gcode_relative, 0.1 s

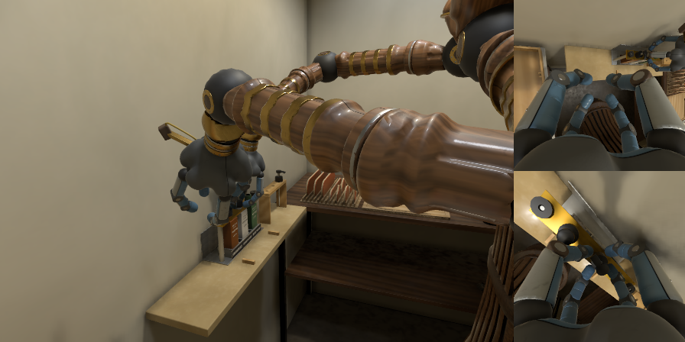R 712 5 157, 24 0 -97, 7 -100 2, 38, tips 0 -29 178, 29 -1 179, 2 28 178, -28 1 177. L 582 376 297, 46 -41 -79, 59 -52 61, 43, tips 0 31 179, 31 0 179, 0 -31 179, -31 0 179. Base. Camera 201 961 552, 40 -88 -27, -91 -41 -4

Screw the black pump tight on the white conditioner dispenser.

T1 G91 G1 X-1.0 Y-0.2 Z-0.1 A-2.3 B0.3 C10.3 S38.3
T2 G91 G1 X0.0 Y0.0 Z0.0 A0.0 B0.0 C0.0 S43.0
